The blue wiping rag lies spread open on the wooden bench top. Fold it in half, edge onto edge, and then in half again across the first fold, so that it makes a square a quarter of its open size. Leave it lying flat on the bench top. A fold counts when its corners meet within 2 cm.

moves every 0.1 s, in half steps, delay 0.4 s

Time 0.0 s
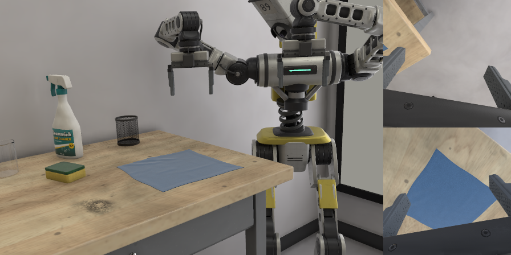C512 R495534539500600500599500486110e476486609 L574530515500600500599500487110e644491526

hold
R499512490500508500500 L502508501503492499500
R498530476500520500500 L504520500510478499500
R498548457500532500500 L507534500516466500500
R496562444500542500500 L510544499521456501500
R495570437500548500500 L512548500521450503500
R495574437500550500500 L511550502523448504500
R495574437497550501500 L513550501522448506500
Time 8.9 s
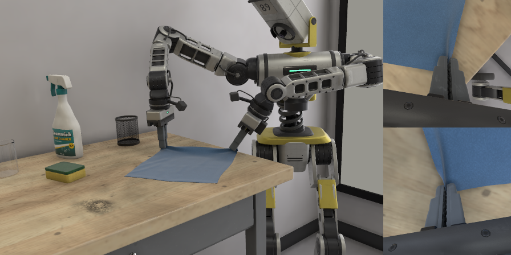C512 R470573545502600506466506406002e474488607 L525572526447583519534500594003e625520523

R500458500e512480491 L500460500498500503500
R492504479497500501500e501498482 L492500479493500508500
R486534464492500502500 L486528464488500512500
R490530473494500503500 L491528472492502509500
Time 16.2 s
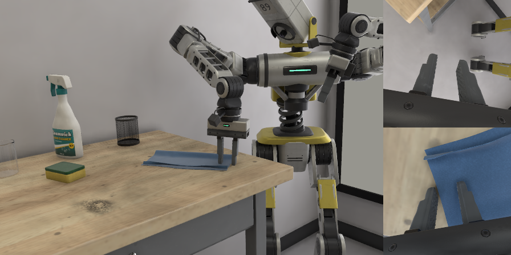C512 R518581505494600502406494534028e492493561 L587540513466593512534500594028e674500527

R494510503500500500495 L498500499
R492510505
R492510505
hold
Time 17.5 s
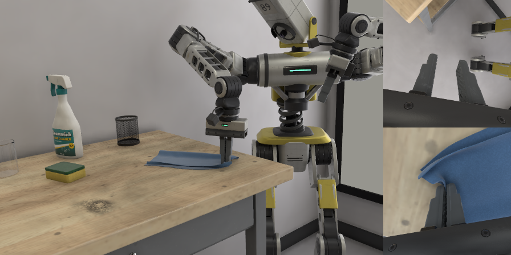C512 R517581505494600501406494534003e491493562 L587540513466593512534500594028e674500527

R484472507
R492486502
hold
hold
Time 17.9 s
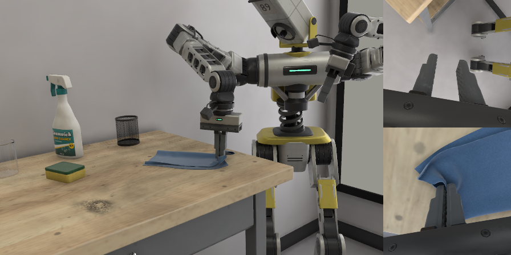C512 R512575507494600501406494534003e488490567 L587540513466593512534500594028e674500527

R500500500
R497498501
R484492507499502497500
R470484512
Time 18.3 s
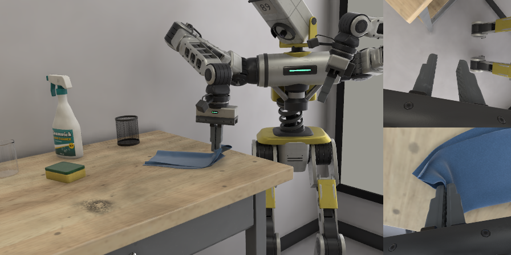C512 R511572507494600502406494534003e488489568 L587540513466593512534500594028e674500527

R452478518499500495500
R444472520497500494500
R448476521499500495500e466516545
R461480514500500496500e476514532
R480490507499500497500e490504517
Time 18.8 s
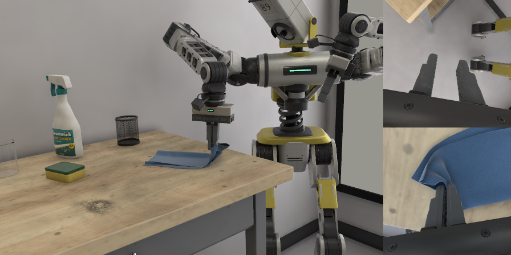C512 R506569509496600501406495534003e484490573 L587540513466593512534500594028e674500527

Re497500505
R500500500
hold
hold
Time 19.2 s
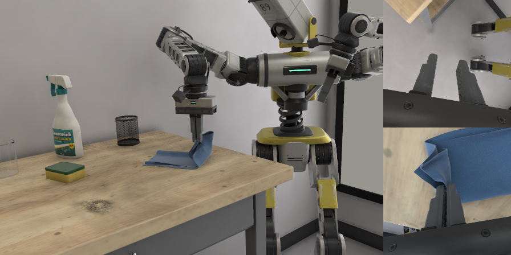C512 R496564513500600500406500534003e479492581 L587540513466593512534500594028e674500527

R500500500
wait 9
R477502507495500485500
R455502517489502468500
R437504523483502458500
R435508524483502458500
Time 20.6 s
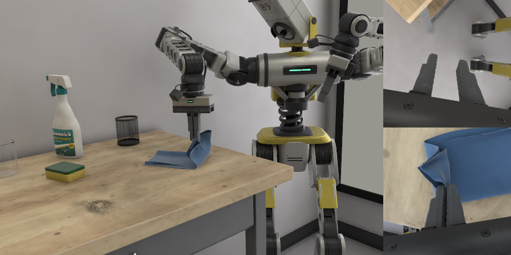C512 R496564513500600500406500534003e478492581 L587540513466593512534500594028e674500527

R437522523485500459500
R440536523486500461500
R442546524490500471500
R446548521492500482500
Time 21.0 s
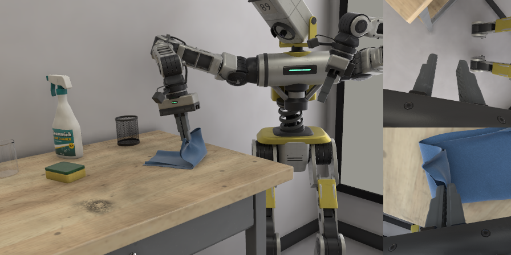C512 R486565516524597491409525534003e470504594 L587540513466593512534500594028e674500527

R459538515
R473524510498500499500e501498494
R488512505
hold
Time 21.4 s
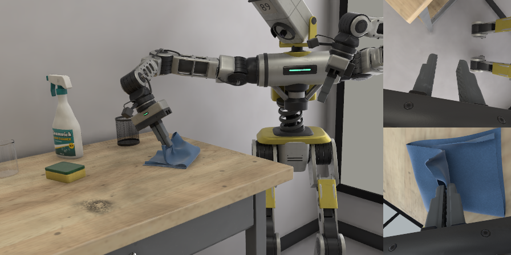C512 R471574522548586482420551530003e467512599 L587540513466593512534500594028e674500527

hold
R500500500
hold
R500498500500500500514
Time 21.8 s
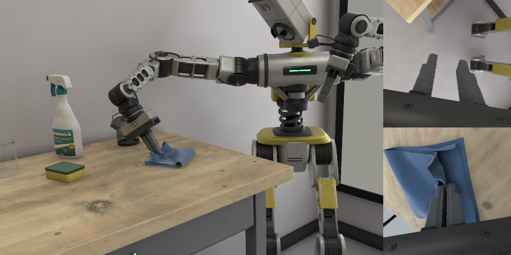C512 R468578523549585481420552530003e467512598 L587540513466593512534500594028e674500527

R500496500500500500512
R496492502501500498521
R491488504
R488484505501500503500
R488482505502500508500
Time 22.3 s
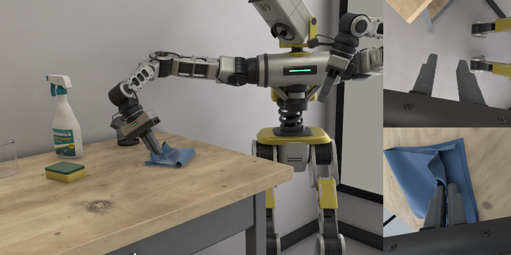C512 R468577523548586481420552530015e467512598 L587540513466593512534500594028e674500527

R491480504505500512500
R495476501506500517500
R495476501506500517500
R497484501504500509500
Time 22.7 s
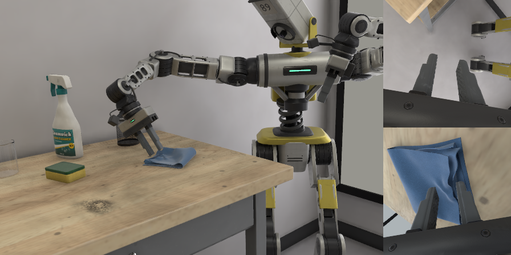C512 R465574524547587482419550530026e467511599 L587540513466593512534500594028e674500527

hold
hold
hold
R513508487512500530481
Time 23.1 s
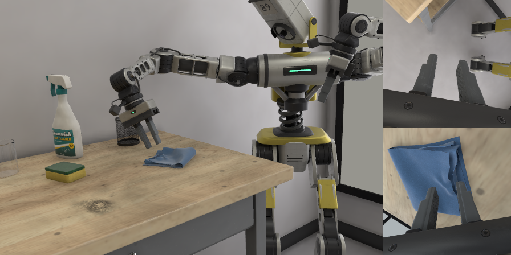C512 R464569524537592485414540532026e468509600 L587540513466593512534500594028e674500527

R521518473522500557500
R519524467521500554500
R510534476515500537500
R499538486507500520500
R495530492
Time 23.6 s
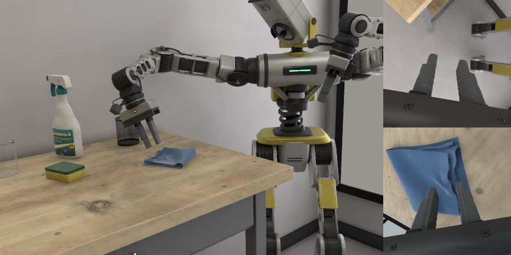C512 R466571522524597491409525534005e470503595 L587540513466593512534500594028e674500527

R490516494
R486504492
R485500494
R487500495
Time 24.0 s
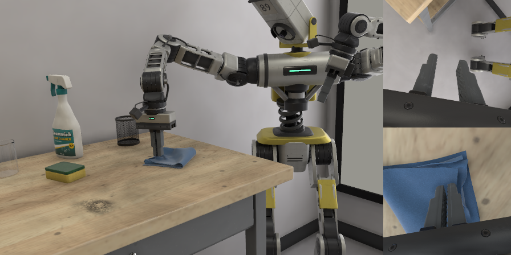C512 R468578518500600500406500535004e474499585 L587540513466593512534500594028e674500527

R489500496
R493500496
hold
hold
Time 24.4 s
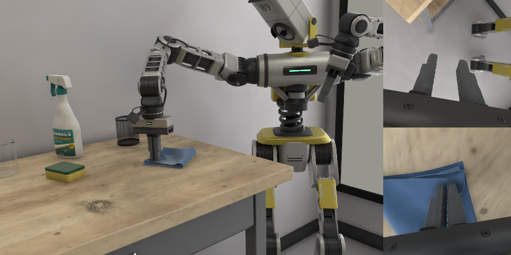C512 R465579516500600500406500535004e474499584 L587540513466593512534500594028e674500527

hold
R500502500
R497506501
R496504500
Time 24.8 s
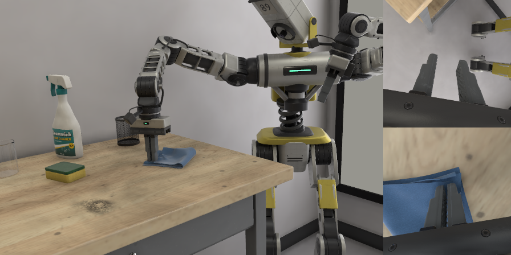C512 R464579516500600500406500535004e474500583 L587540513466593512534500594028e674500527

R492502498
R490500497
R490500497
R495500497
R498500499
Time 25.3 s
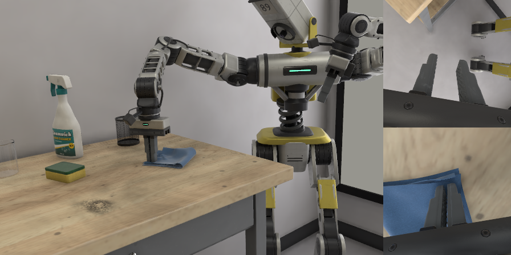C512 R463580516500600500406500535004e474500583 L587540513466593512534500594028e674500527

hold
hold
R498504499
R498506499
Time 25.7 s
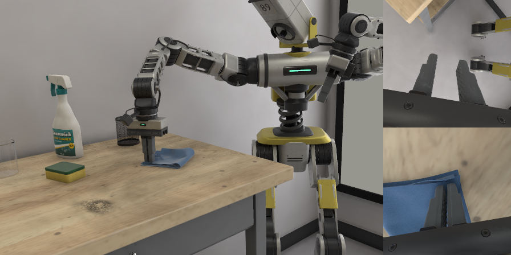C512 R461580515500600500406500535004e475500582 L587540513466593512534500594028e674500527

hold
R500500500
R500490500
R501476503
R506458510e494490522
R509452517
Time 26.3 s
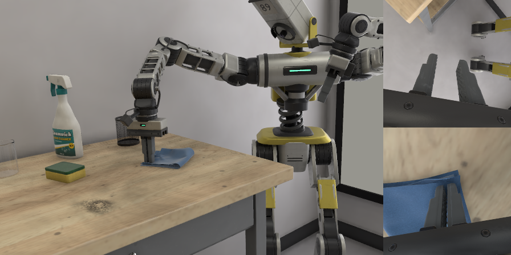C512 R461580515500600500406500535004e475501582 L587540513466593512534500594028e674500527

R506468513
hold
R500500500
hold
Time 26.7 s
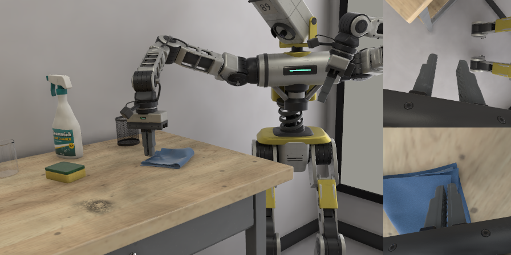C512 R462572517500600499406500535004e474498586 L587540513466593512534500594028e674500527

R503498502
R518502520
R532508540
R537518547
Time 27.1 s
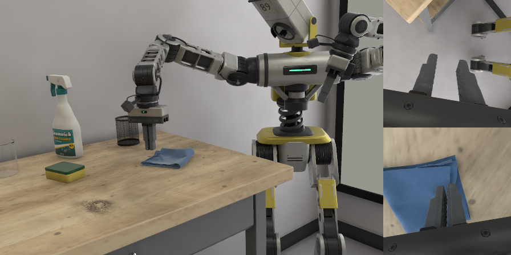C512 R462571518500600500406500535004e473498587 L587540513466593512534500594028e674500527

R534526541
R519534523
R502536504
R488526486
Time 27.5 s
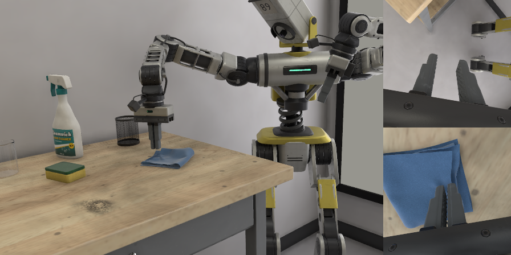C512 R468573524500600499406500535004e471499594 L587540513466593512534500594028e674500527

R480508472
R475500467
R474498466
R473500468
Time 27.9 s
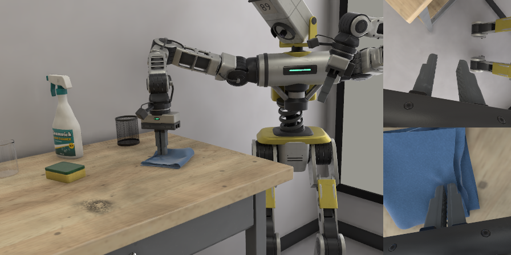C512 R469579526500600500406500535004e471501594 L587540513466593512534500594028e674500527

R476500470
R479502476
R484504484
R491504492
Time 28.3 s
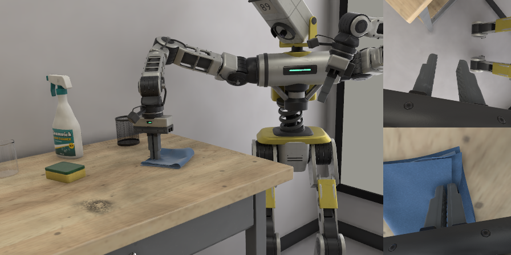C512 R464579519500600500406500535004e473500586 L587540513466593512534500594028e674500527

R496504495
R498504499
R500500500
R499490502
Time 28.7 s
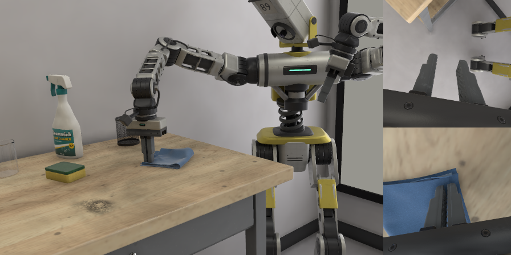C512 R460580515500600500406500535004e474501582 L587540513466593512534500594028e674500527

R502476504
R507458511
R513450517
R508466514e494494522
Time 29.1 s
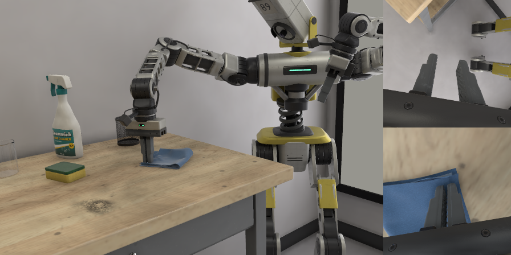C512 R460579515500600500406500535004e474501582 L587540513466593512534500594028e674500527

hold
hold
hold
R495476509500500500540
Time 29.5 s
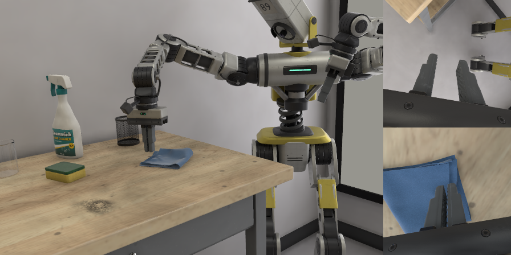C512 R462571518500600499406500535004e473498587 L587540513466593512534500594028e674500527

R487452518500500500540
R478432529500500500540
R470422538500500500528
R465420547
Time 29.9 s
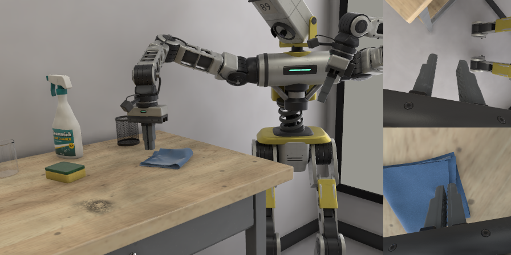C512 R461569518500600500406500535012e473498588 L587540513466593512534500594028e674500527

R463426550
R465442547
R470458538503500499500
R482478522
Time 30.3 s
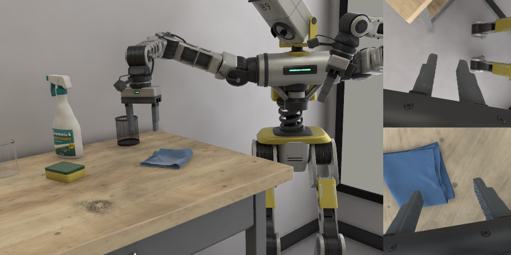C512 R455551528500600499406500535071e472495597 L587540513466593512534500594028e674500527

hold
hold
hold
R530504497500500500460
